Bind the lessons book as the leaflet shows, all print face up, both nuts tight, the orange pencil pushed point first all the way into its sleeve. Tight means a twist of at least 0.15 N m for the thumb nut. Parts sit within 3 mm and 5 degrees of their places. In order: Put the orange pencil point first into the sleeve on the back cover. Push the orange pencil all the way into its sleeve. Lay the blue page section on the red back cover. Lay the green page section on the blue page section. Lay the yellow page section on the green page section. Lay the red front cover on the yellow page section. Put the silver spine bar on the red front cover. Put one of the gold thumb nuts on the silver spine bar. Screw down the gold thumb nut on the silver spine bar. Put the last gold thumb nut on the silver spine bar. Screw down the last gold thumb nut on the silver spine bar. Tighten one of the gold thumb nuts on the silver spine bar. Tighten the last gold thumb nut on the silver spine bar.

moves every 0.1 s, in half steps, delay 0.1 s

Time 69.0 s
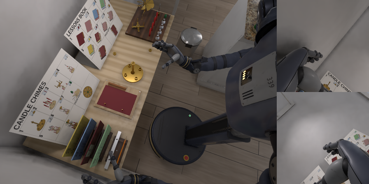C568 R535653357410483459467465588096t515488623i521606624m504606625r487607622l472604602e659645360 L474658237435488575566541563096t515512623i521394624m504394625r487393622l472396602e592652199

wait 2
Ri501500500r500489501l500498501
Ri502500500m501500500r500458494l502476507
Ri502500500m502500500r502437467l506446496
Rr503450448l507439468
Rr502477457l505462455
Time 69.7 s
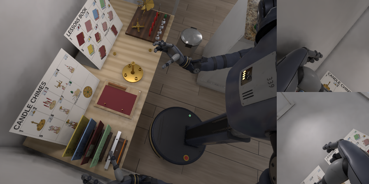C568 R535653357410483459467465588096t515488623i523605624m505606625r488550602l476562605e659645360 L474658237435488575566541563096t515512623i521394624m504394625r487393622l472396602e592652199

Rl501489465
Rl500500486
Rr500500498l500502495
R499500498r500500498l500501497
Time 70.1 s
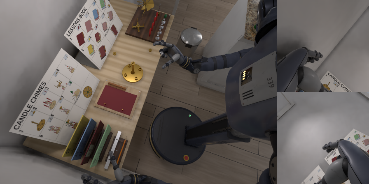C568 R535653357410483459467465588096t515488623i523606624m506606625r490539570l478538563e659645360 L474658237435488575566541563096t515512623i521394624m504394625r487393622l472396602e592652199

R494500495502498499500r500500498
R485498486502492496500r500500498l501500499
R475496476501488494500l501500499
R467496465503484493500
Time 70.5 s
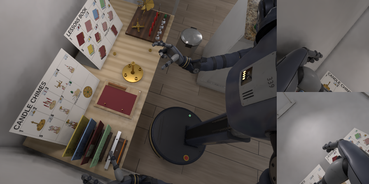C568 R533653355412485456463465586096t515488623i523606624m506606625r490539568l479539560e657646362 L474658237435488575566541563096t515512623i521394624m504394625r487393622l472396602e592652199

R460494455506480491500r500501499
R454494447509476489500e469514515
R453494438511472485500r500501499e465516516
R454494432514470482500
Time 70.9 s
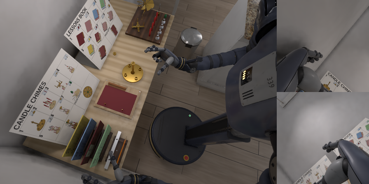C568 R524652344419493442448464577096t515488623i523606624m506606625r490540567l479539560e650650365 L474658237435488575566541563096t515512623i521394624m504394625r487393622l472396602e592652199

R456494428520470480500
R460498428524470478500
R464500430528470477500
R470504435532470477500
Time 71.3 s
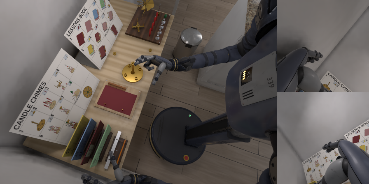C568 R516653328434514426427464558096t515488623i523606624m506606625r490540567l479539560e639653371 L474658237435488575566541563096t515512623i521394624m504394625r487393622l472396602e592652199

R478508442535472477500e438506540
R485510452538476475500e436502541
R488514467543482474500e435498540
R492514481545486477500e435496540
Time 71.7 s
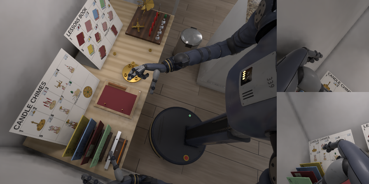C568 R512655316454544423412466533096t515488623i523606624m506606625r490540567l479539560e626654379 L474658237435488575566541563096t515512623i521394624m504394625r487393622l472396602e592652199

R496514495548490478500e435492540
R500512510548494478500e438488537
R500510524548500480500e440484536
R503506535546504482500e443482534
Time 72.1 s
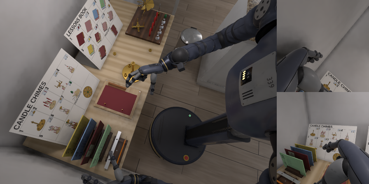C568 R512660317468575442405473517096t515488623i523606624m506606625r490540567l479539560e613651387 L474658237435488575566541563096t515512623i521394624m504394625r487393622l472396602e592652199

R504500544544508483500e446480532
R505496551542510487500e451478531
R506492553539512489500e454478528
R507488554536514489500e459478525
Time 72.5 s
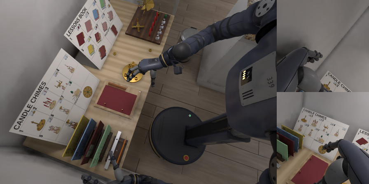C568 R513660328474592471404478516096t515488623i523606624m506606625r490540567l479539560e602647393 L474658237435488575566541563096t515512623i521394624m504394625r487393622l472396602e592652199

R508484551531514492500e464478521
R508484546528514494500e468480518
R508486541524512495500e473484514
R507486534519512496500e478486511
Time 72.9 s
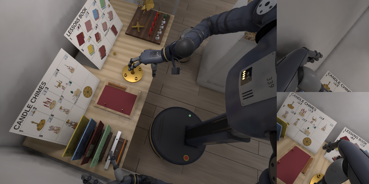C568 R515657339478597494405479521096t515488623i523606624m506606625r490540567l479539560e596643397 L474658237435488575566541563096t515512623i521394624m504394625r487393622l472396602e592652198

R507488527515510497500e484488509
R504490519510506497500
R503496510
hold
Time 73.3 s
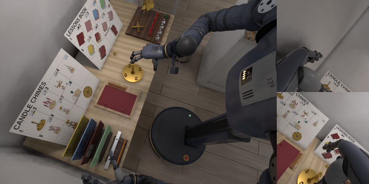C568 R516655345480598505405479525096t515488623i523606624m506606625r490540567l479539560e594641399 L474658237435488575566541563096t515512623i521394624m504394625r487393622l472396602e592652199

R501500502
hold
hold
Rt500505501i500492501m500495500 L501490512501502502500
Rt500512501i500485501m500488500 L504476526502504506500
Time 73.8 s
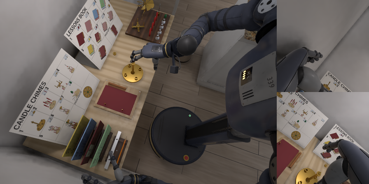C568 R516655345480598505405479525096t515488623i523605624m506606625r490540567l479539560e594641399 L474658238435488575566541563096t515512623i521394624m504394625r487393622l472396602e592652199

Rt500512501i501486501m500488500 L504462544503506510500
R500500500t500513500i501489500m500488500 L505450558504510512500
Rt500512500i500489500m500488500 L509438567503512515500
Rt500513500i500489500m500488500 L513428569503510518500
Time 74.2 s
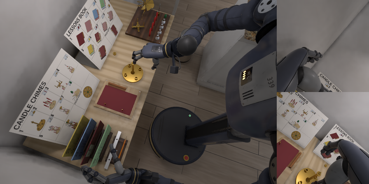C568 R516655345480598505405479525071t515503624i524588626m506591625r490540567l479539560e594641399 L475648248441482579566545560096t515512623i521394624m504394625r487393622l472396602e590653201

Rt500513500i500489500m500488500 L516422570504510519500
Rt500511500i500488500m500488500 L519420568506512518500
Rt500510500i500494500m500489500 L524416567506512518500
Rt500502500i500495500m500495500 L526412563505510521500
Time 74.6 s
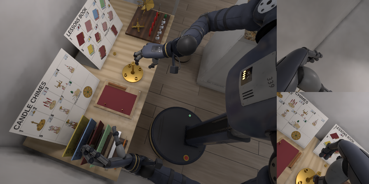C568 R516655345480598505405479525040t515518624i524573626m506575625r490540567l479539560e594641399 L479631263450472582564552557096t515512623i521394624m504394625r487393622l472396602e588655206

Rt500502500m501496500 L528414559505508521500
Rt500501499i500497499 L532414554505508521500
Rt501513497i499493498m500493498r500500498l500500498 L535416549505508521500
Rt500502500i500499500m500498500r500500499l500499500 L538414542506506523500
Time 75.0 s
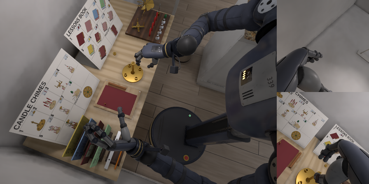C568 R516655345480598505405479525032t515522624i524569625m507570625r490540566l479539560e594641399 L486612276461461584559559555096t515512623i521394624m504394625r487393622l472396602e584657211

Rt501510498i499496499m499495498r500500498l500500499 L541414537506506523500
Rt499496502i500504501m500503501r500500501l500500501 L546412533506506523500
L552414527506504523500
L556414523508502524500
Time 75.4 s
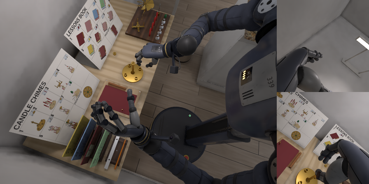C568 R516655345480598505405479525024t515528624i523567625m506567625r490540566l479539559e594641399 L496593283471452583551566556096t515512623i521394624m504394625r487393622l472396602e580658216

L560416521508502524500
Rt500499500m500501500 L563416519508502524500
L564420510509502523500
L564424503510500525500
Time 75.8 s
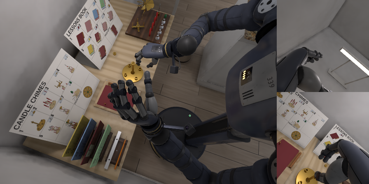C568 R516655345480598505405479525030t515524625i523570625m506570625r490540566l479539559e594641399 L509574288481443580539570559096t515512623i521394624m504394625r487393622l472396602e577659222

L568422498510500525500
L569420497510500525500
L571424493512498523500
L566430489511498522500e483502537
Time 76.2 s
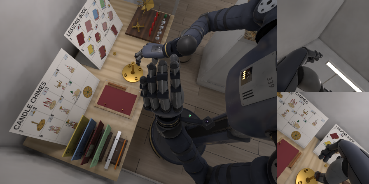C568 R516655345480598505405479525031t515524625i523570625m506570625r490540566l479539559e594641399 L524557287492435575527571565096t515512623i521394624m504394625r487393622l472396602e573660228

L552448487507498517500e486500528
L536466489505498511500e487500517
L518484494504500505500e493500507
hold
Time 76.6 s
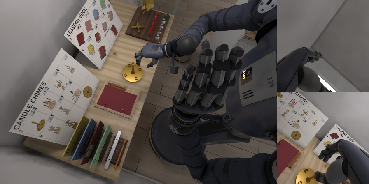C568 R516655345480598505405479525031t515524625i523570625m506570625r490540566l479539559e594641399 L535547285498430572518570569096t515512623i521394624m504394625r487393622l472396602e570660233

L500500500
hold
hold
R500508500e497508500 L500508500e500508500
R500524500e497522500 L499524498e500522500
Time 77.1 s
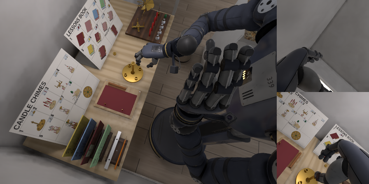C568 R516656345480598505405479525031t515524625i523570625m506570625r490540566l479539559e594641399 L535548285498430571518570569096t515512623i521394624m504394625r487393622l472396602e571660232

R500538500e500538500 L499538498e500538500
R500548500e502544499 L500550500e503544498
R500554500e504546499 L500554500e507546493
R500550500e503544500 L500550500e504544495
